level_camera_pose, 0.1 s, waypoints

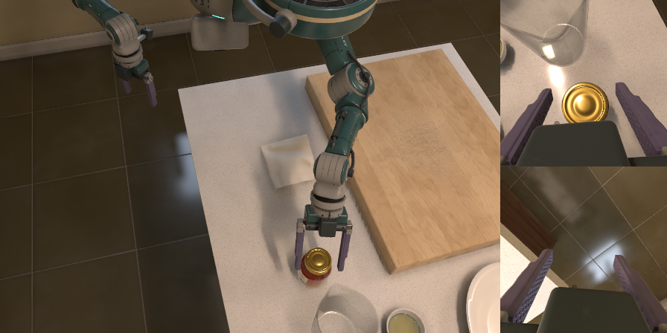R -275 947 791, 0 100 0, -85 0 52, 77. L 170 924 314, -1 84 -54, -100 0 2, 80. Camera 1029, 2 86 52, 100 -2 0
R431737448500600500415500552077 L543731328499584446400500502080

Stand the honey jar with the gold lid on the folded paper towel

R431737448500600500414500551077 L543737328499584446400500502080
